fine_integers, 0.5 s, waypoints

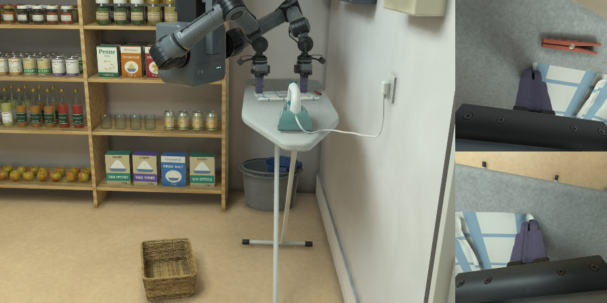R 265 137 892, 2 -2 -100, -78 62 -3, 2. L 422 275 892, 2 -3 -100, 66 -75 4, 2. Base. Camera 1482 -1874 1383, -54 78 -32, 82 57 1
26540,13662,89218,-13580,28205,-512,168,42195,27453,89219,29051,11035,210,165,0,0,0

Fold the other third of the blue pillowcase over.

26605,13490,90234,-13595,28195,-597,0,42272,27357,90231,29016,11038,288,0,14,26,6
